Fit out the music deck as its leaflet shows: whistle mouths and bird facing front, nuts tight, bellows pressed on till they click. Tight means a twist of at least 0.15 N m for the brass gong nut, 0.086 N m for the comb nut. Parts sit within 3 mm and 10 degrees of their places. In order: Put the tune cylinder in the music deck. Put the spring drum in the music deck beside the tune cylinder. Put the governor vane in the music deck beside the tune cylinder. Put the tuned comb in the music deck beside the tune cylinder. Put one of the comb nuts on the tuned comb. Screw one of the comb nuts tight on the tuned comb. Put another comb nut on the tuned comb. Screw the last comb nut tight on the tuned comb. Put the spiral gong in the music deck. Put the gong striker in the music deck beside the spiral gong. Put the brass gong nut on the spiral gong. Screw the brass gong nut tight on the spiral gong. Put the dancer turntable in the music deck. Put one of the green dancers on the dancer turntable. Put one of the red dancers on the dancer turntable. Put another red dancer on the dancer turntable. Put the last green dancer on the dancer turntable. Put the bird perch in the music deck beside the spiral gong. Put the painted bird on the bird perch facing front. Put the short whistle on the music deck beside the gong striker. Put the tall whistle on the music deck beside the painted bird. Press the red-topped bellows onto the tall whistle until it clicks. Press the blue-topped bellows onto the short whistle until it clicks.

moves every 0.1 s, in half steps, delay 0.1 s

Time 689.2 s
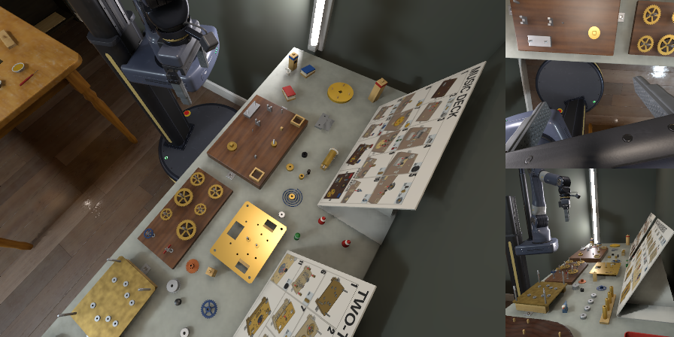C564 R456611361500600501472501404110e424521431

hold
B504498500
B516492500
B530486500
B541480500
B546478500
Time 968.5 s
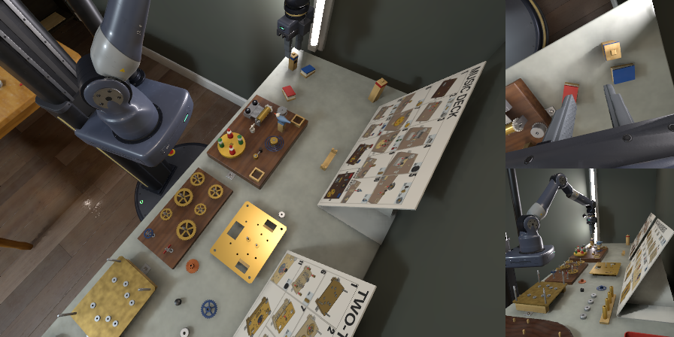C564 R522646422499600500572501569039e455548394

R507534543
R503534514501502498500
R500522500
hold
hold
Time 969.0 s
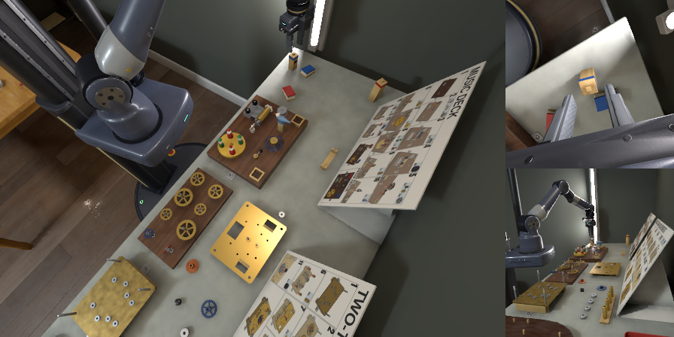C564 R525654436500600500575500566039e459555401

hold
R497518497502504501500
R498540495502506501500
R500554496
R498556499500502500500
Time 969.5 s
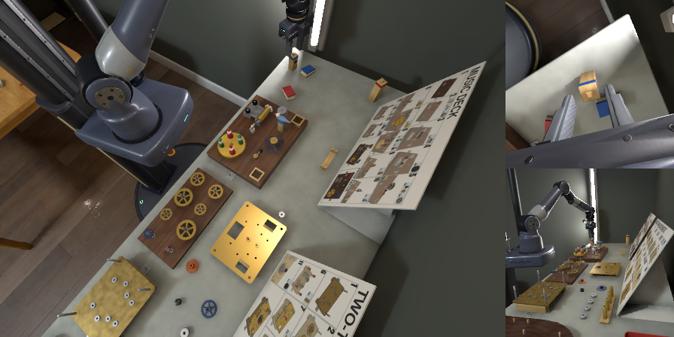C564 R525658436500600501577500564039e461557401

R498546499
R498528499
R498510499
hold
hold
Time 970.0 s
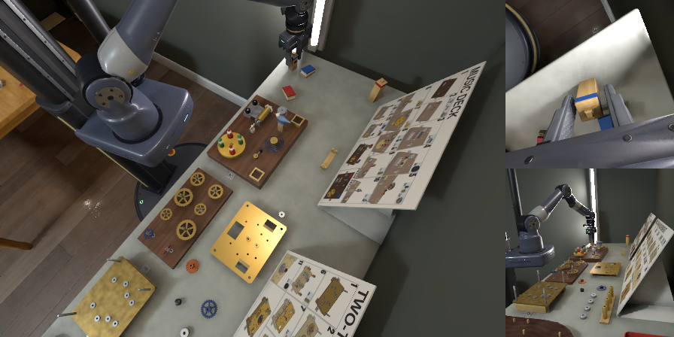C564 R525669436499600501577500563039e464562403

R499498497500500500476
hold
hold
hold
hold
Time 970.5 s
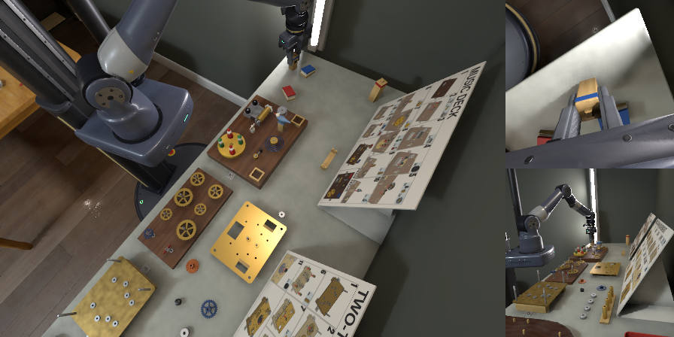C564 R525669436499600501577500563024e464562402

hold
R498478499501504498500
R498452495501512498500
R492424480500526500500
R486408458499540502500
R476410432502554501500
R470424408502564501500
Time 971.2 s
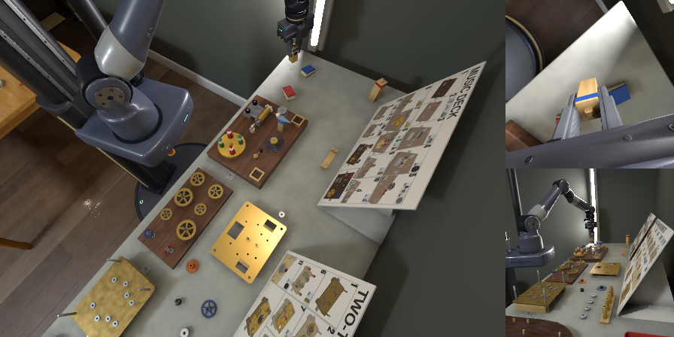C564 R524654431500600501588500548023e458553398

R467444394500570500500
R466464389499572502500
R466480391499574502500
R467488394500574500500
R467492398500572500500
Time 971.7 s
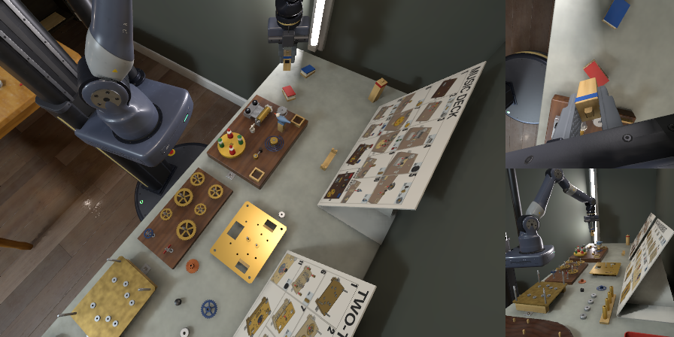C564 R516641407501600502600500491023e446537382

R468496401499572502500
R470498402500572500500
R468498401500574500500
R468498401502574501500
R468500401502572501500
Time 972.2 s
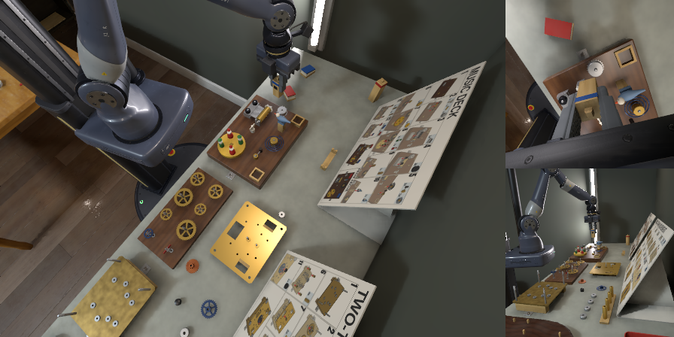C564 R507640380501600501571500429023e438531370

R468500396500572500500
R466498396499572502500
R466498391499572502500
R463500386499572502500
R464500384500570500500
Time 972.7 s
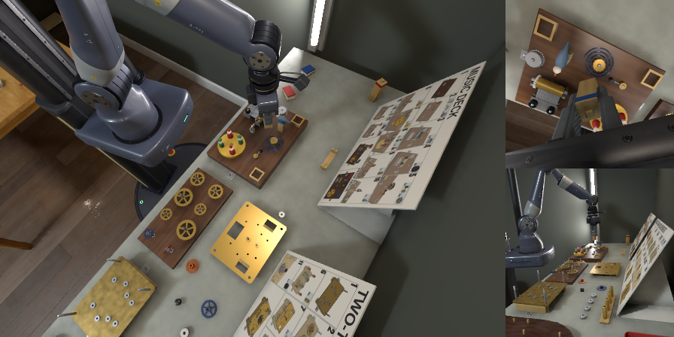C564 R499640353501600502509501400023e433528360

R463502386500564500500
R470512408499550502500
R481526435497536501500
R491546467498528499500
R495562490500524500500
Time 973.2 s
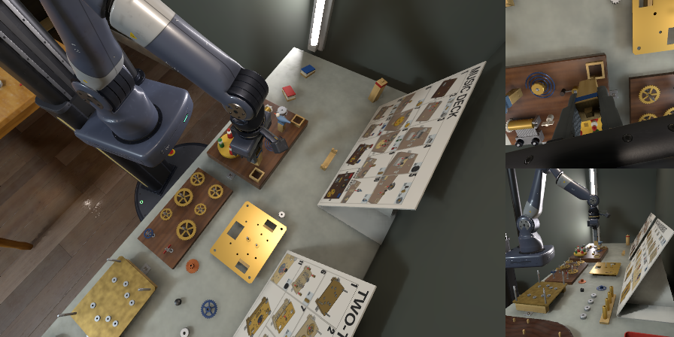C564 R490643324501600501451501413023e431529350

R498560499500516500500
R500546500
R498524499
hold
R497500501
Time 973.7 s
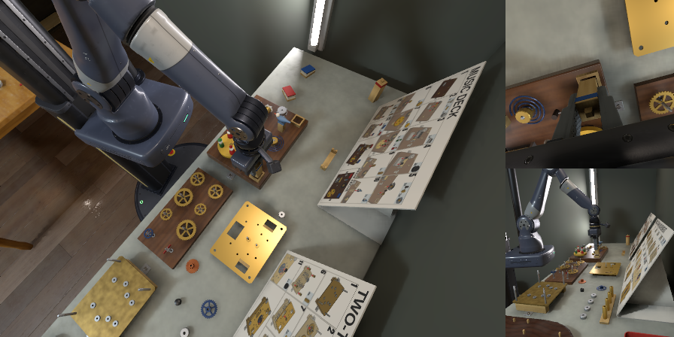C564 R489656322501600501441501419023e439534345

hold
hold
R498502499
R498506499
R498508499
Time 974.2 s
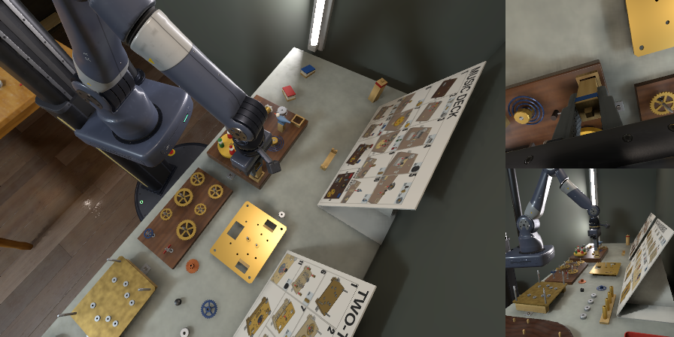C564 R489657322501600501441501419023e439534345

R497508501
R499510502
R500510500
R498508499
R498506499
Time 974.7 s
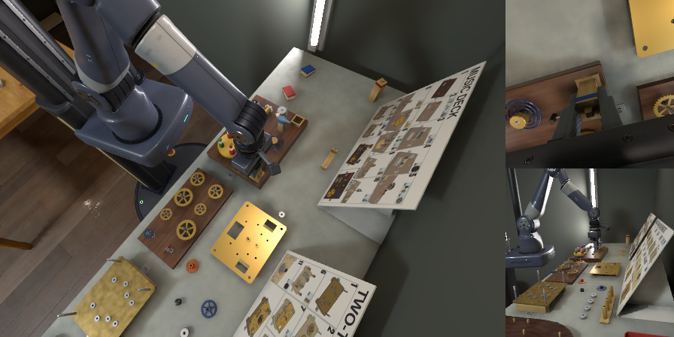C564 R489660322501600501441501419023e441535345

R498508499
R500508500
hold
R500502500
R498502499500500500500
hold
R498500499
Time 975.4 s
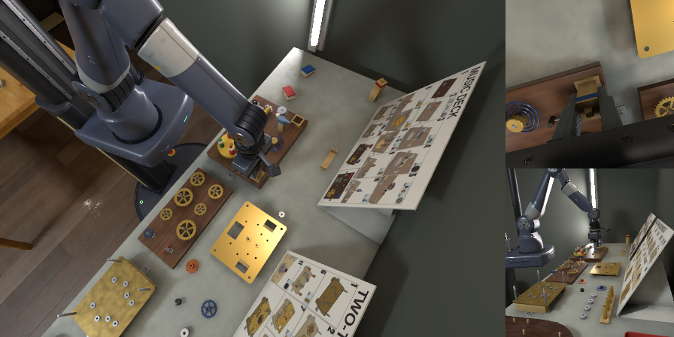C564 R489661322501600501441501419023e442536344

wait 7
R498498499500500500514
R498500499500500500510
hold
hold
R500498500
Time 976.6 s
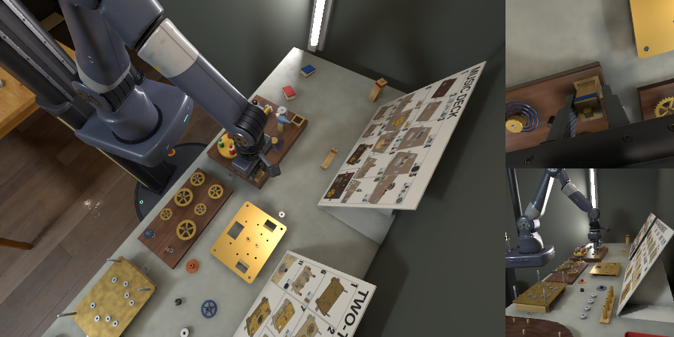C564 R489661322501600501441501419033e442536344

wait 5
R497500501
hold
hold
R500496500
R500486500
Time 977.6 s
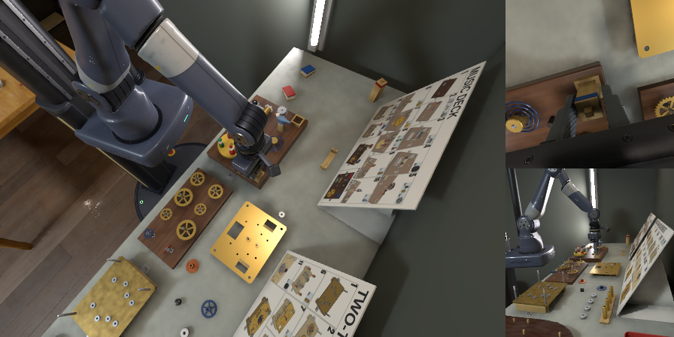C564 R489661322501600501441501419033e442536344

R499474502
R497464501
R498456499
R498452499
R498450499
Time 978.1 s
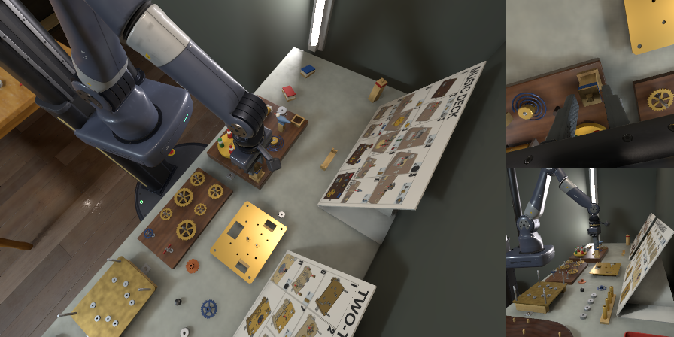C564 R489653323501600501441501419033e438533346

R498456499
R498464499
R500480500
hold
hold
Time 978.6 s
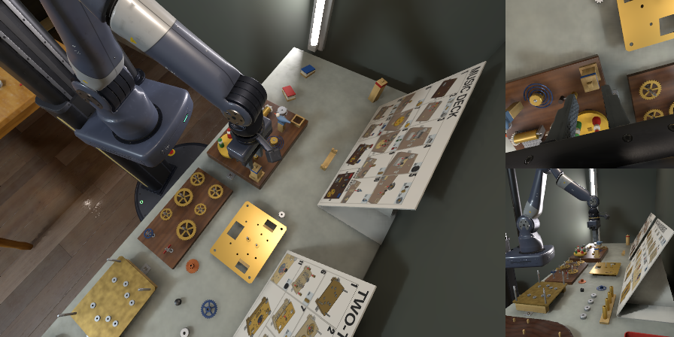C564 R489644323501600501441501419033e432529349

R498500499
B500501500
B503507500
B507518500
B512531500
B517542500
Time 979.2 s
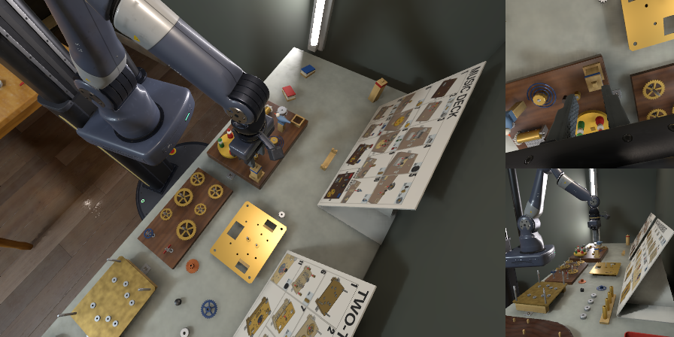C564 R491644325501600501441501419033e434529352

B520550501
B521554501
B522556500
B522555500
B520551501
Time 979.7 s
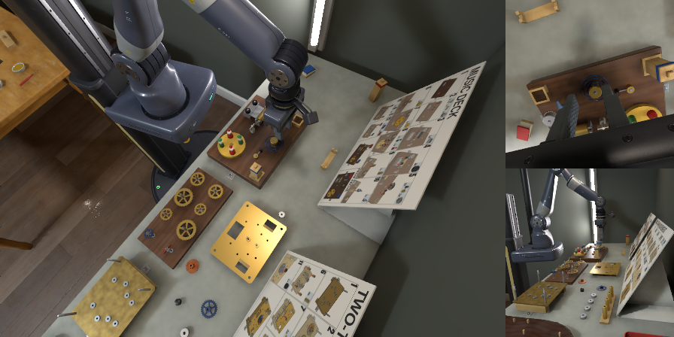C564 R509644344501600501441501419033e454529373

B517543501
B513532500
B508520500
hold
hold
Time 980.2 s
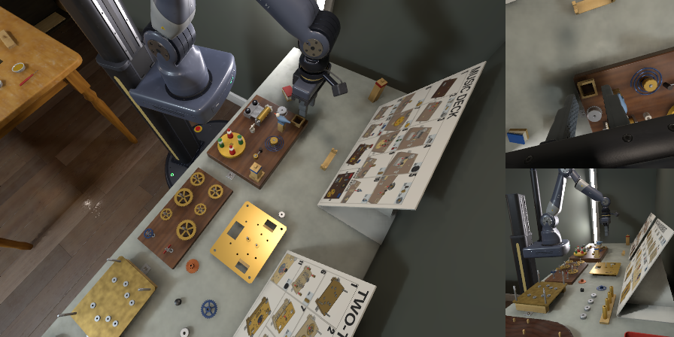C564 R528644362500600500441501419033e470529389

hold
hold
hold
hold
R502498501500500500506
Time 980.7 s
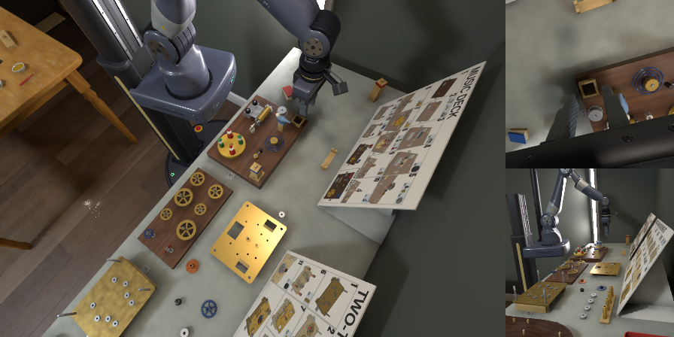C564 R527644362501600501441501419033e470529389

R516490508500502500500
R535486520500506500500
R567488533500510500500
R594496546500516500500
R610500556500522500500
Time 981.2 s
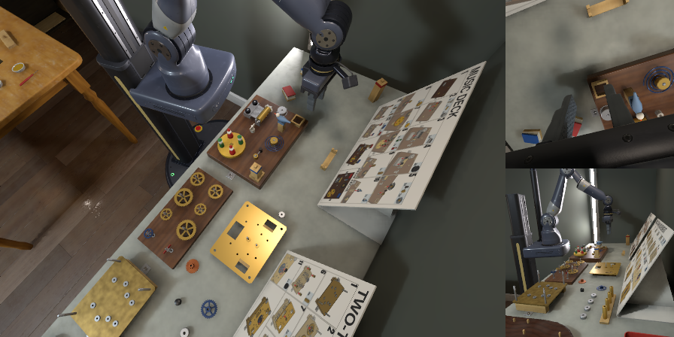C564 R536642366501600500438501422039e474531390

R617500558500524500500
R619498559501526498500
R617498558501528498500
R617500558501526498500
R615502558501524498500
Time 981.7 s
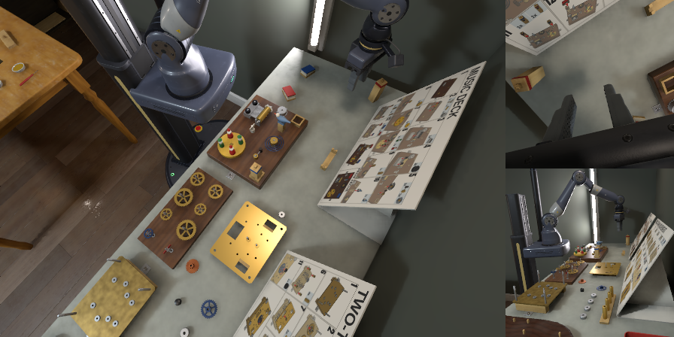C564 R567642381500600500421500438039e494543395

R597508549501520498500
R574516536501514498500
R542524520501508498500
R516528508
R502518501
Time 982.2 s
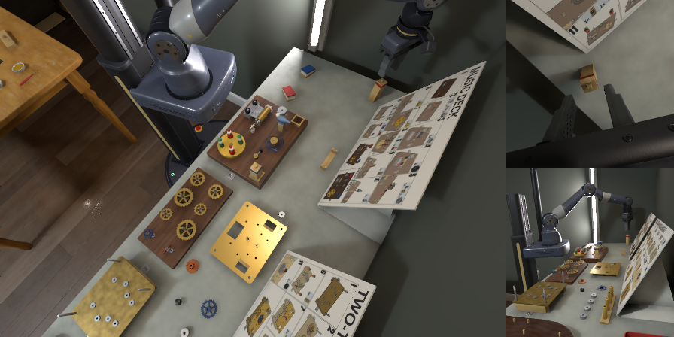C564 R591645393500600500412499452039e510562399

hold
hold
R499498497
R498502499
R493518502502498501500
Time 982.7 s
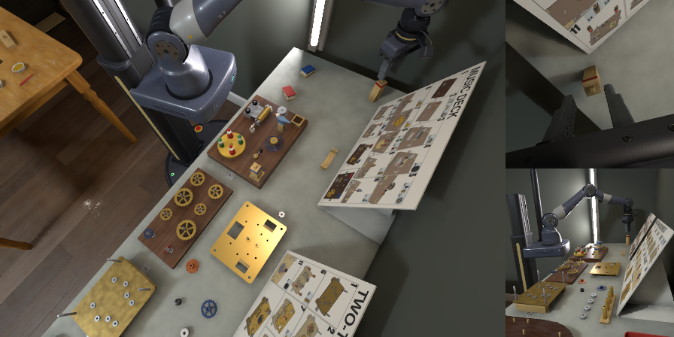C564 R591648393500600500412500452039e511563400

R490538503502496501500
R493552502
R496558500
R498546499
R498528499
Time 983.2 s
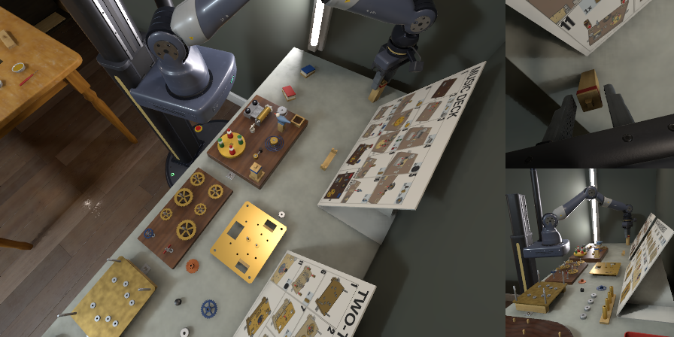C564 R590660394500600501413500450039e513566399

R496512499
hold
hold
R498498499500500500476
hold
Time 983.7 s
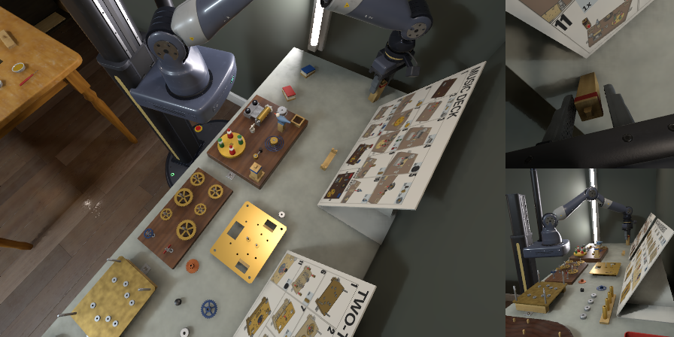C564 R590663393500600501413500450039e514568399

hold
hold
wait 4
R496476499500498500500
R491454497500496500500
R472434490500494500500
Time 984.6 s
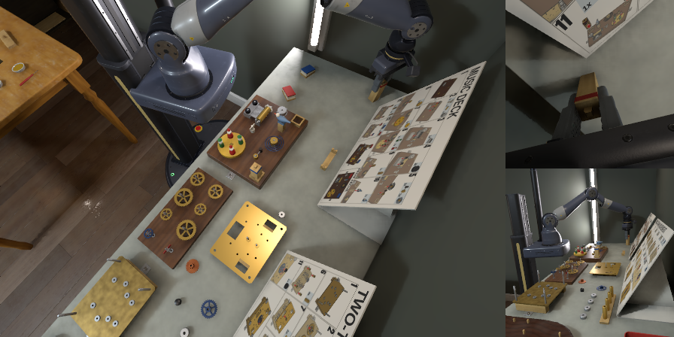C564 R590662393500600501414500450023e514567399

R446426480500490500500
R416434467500486500500
R392454458500482500500
R381474454499478502500
R379486453499478502500
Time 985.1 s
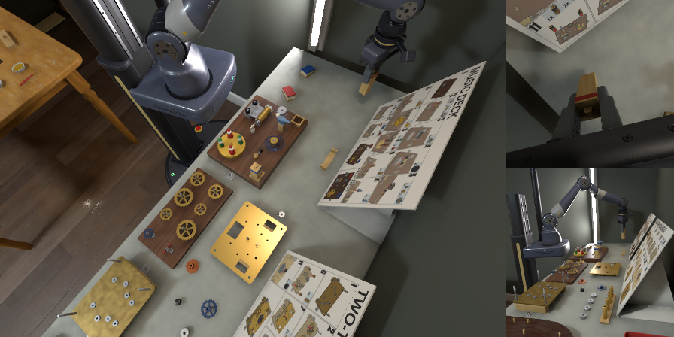C564 R576647388500600501418501442023e499548397

R377496452499478502500
R375498452499478502500
R377498452500480500500
R382500456500482500500
R399508462499486502500
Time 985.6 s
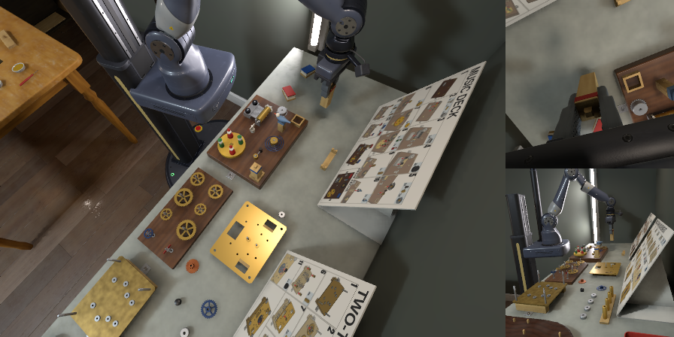C564 R540644375500600501433501425023e477532393

R424518470499490502500
R456526481499494502500
R483530494499496502500
R496520499
hold
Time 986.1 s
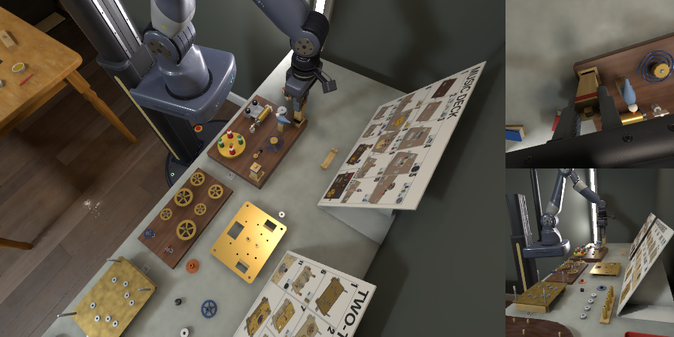C564 R523649369500600501440500420023e470529390

hold
hold
R499502502
R497506503501500498500
R497508503
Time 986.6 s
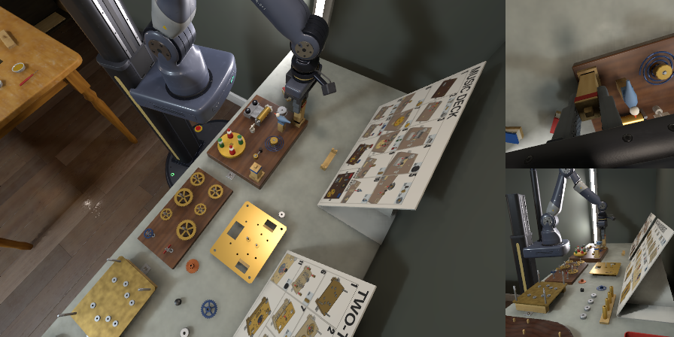C564 R523651369500600500441500420023e471529390

R497508501
R498510499
R498510499
R498508499
R498508499
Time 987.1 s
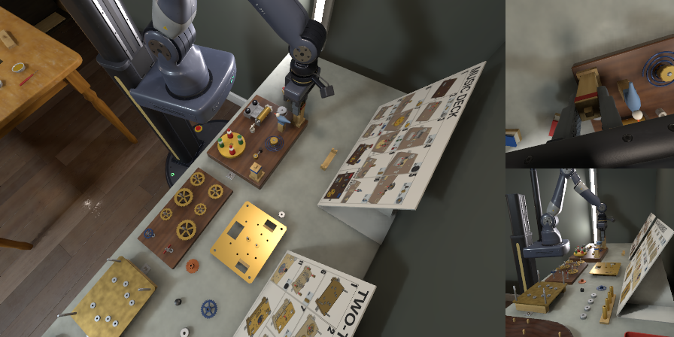C564 R523653369500600501441501420023e472530390

R498508499
R498508499
R500508500
hold
hold
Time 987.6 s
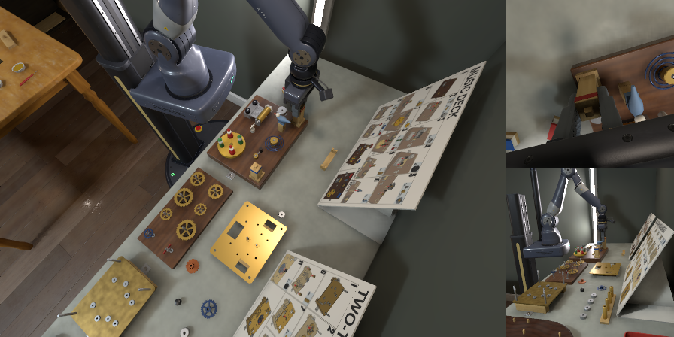C564 R523656369500600501440501420023e474531389

R497500501500500500514
R497500501500500500510
hold
R498498499
hold
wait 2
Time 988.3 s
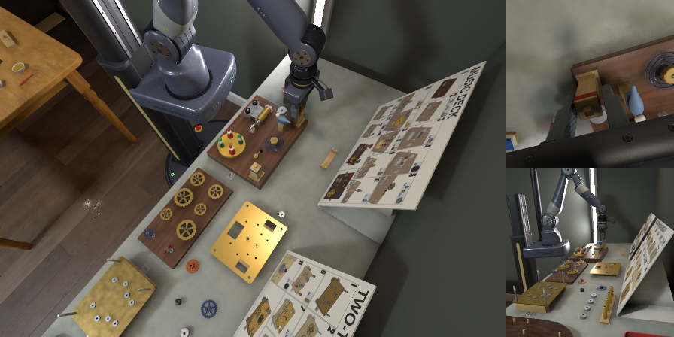C564 R523656369500600501441500420033e474531389

R500480500
R500462500
R498450499
R497446503500502500514
R495452524500510500500
R494462551500518500500
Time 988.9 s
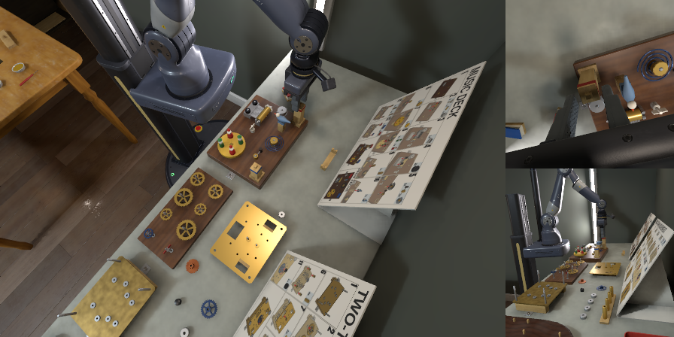C564 R523647369500600501440501420034e467527392

R489478588500530500500
R484496613500542500500
R483522620500550500500
R484546611503552499500
R488570585503546499500
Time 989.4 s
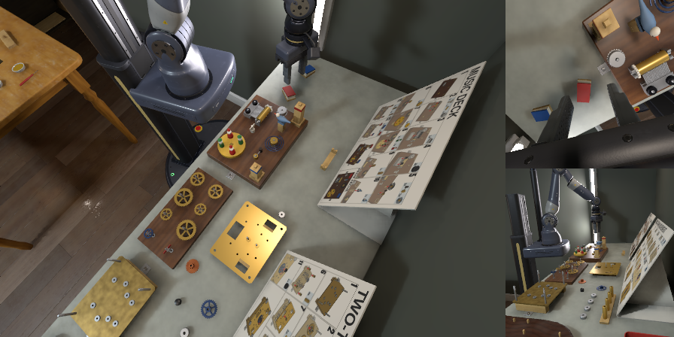C564 R520642390500600499421500439047e461524402

R491584552503538499500
R495574524502524501500
R497552508502512501500
R497528501
R498508499501502498500
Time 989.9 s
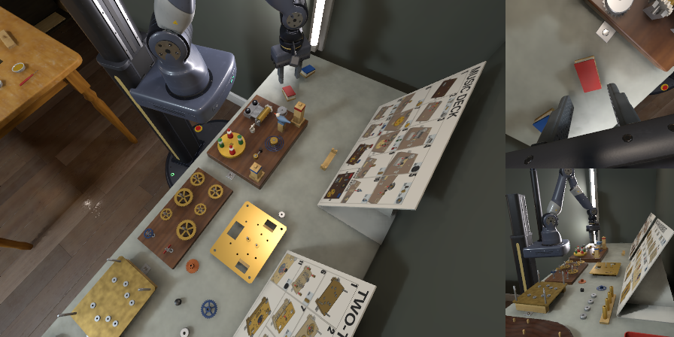C564 R518660406499600500405499468047e475530406

hold
hold
R499518497
R499538497500502500500
R498552499502504501500
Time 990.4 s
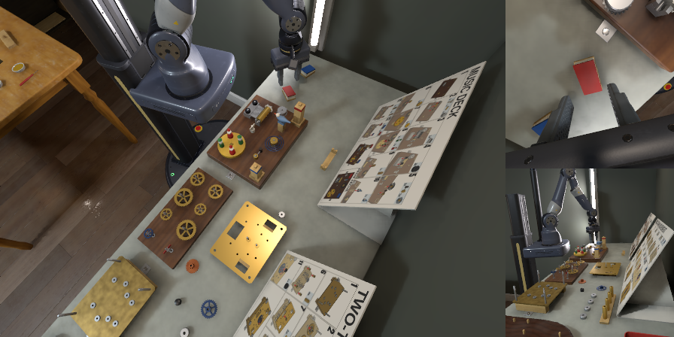C564 R518663406500600500405500470047e477531406

R498554499
R498542499
R498526499
R498512499
hold
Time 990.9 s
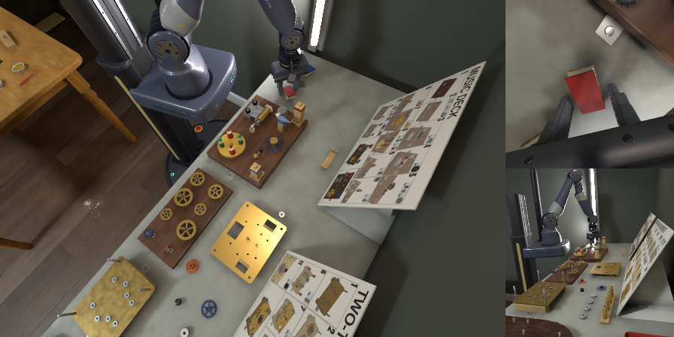C564 R518675406500600501404500472047e488538406

hold
R498498499500500500476
hold
hold
hold
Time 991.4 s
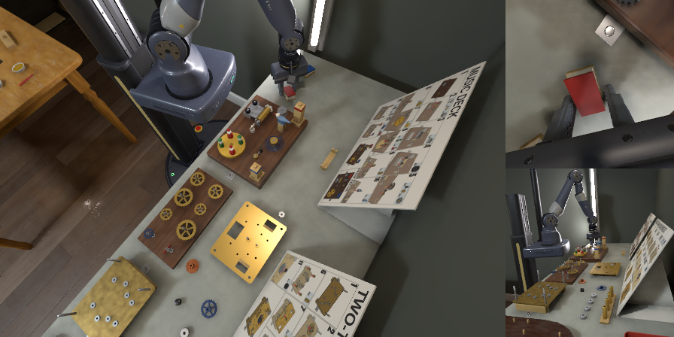C564 R518676406500600501404500472035e488538406

hold
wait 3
R498478499500504500500
R499452497500508500500
R500422494500520500500
R500398489500534500500
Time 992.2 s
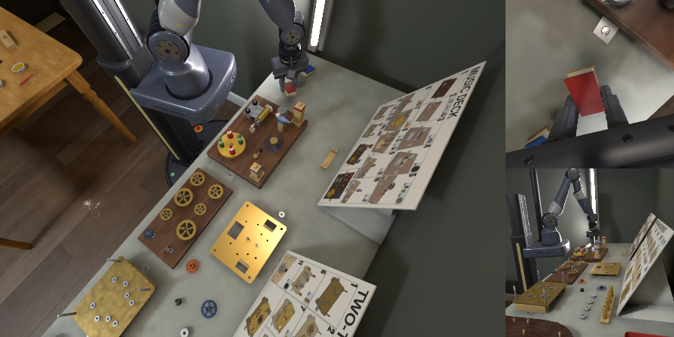C564 R518671406500600501403500475031e484535406

R502382477500546500500
R504382461500554500500
R506398438502556501500
R510422416501556503500
R514456392499556502500
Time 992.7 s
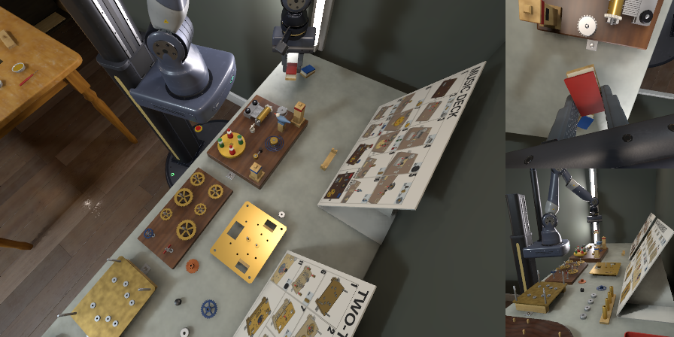C564 R519640395501600502402500522031e459524403

R517486380497552501500
R512508392498542499500
R508520415500530500500
R505528451500518500500
R503532480497510501500
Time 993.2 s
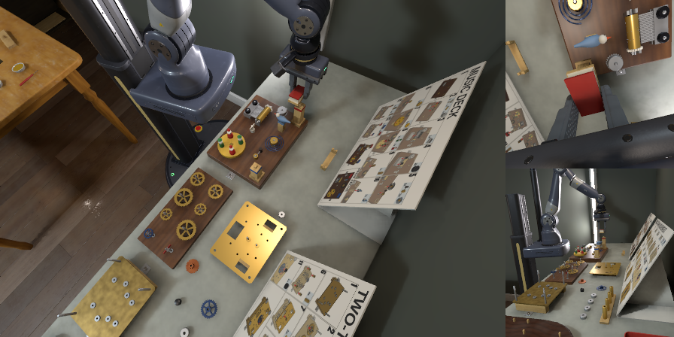C564 R522639370500600502418499557031e462525394

R500522494
R498508499
hold
hold
R500500500
R500504500
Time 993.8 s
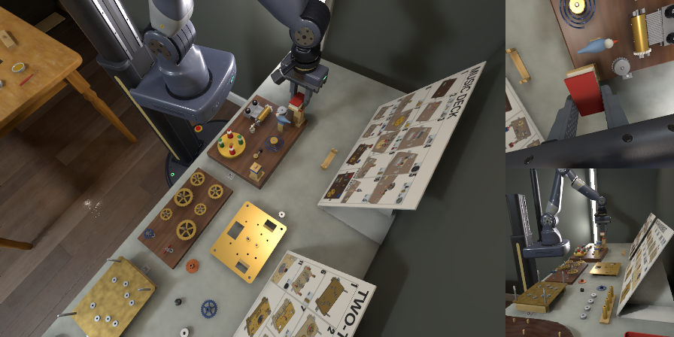C564 R523642368500600500420500560031e465527392

R502508501502500501500
R502510501
R500510500
R498510499
R498510499
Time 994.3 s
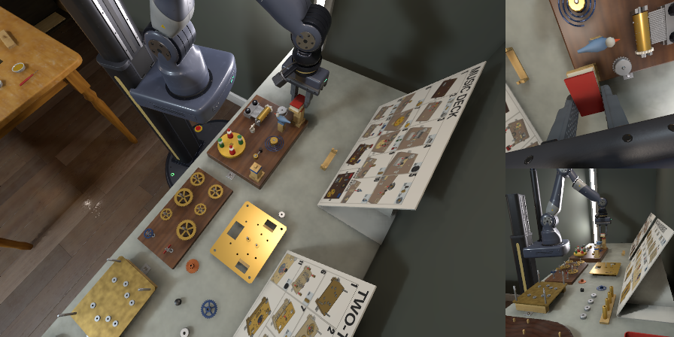C564 R523645369499600501420499560031e467527391

R498510499
R500510500
hold
R498502499
hold
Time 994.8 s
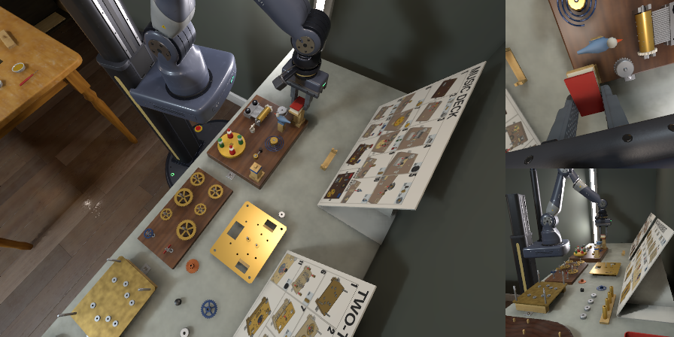C564 R523647368499600501420499560031e469528391

hold
R497500501500500500514
R497500501500500500510
hold
R500500500
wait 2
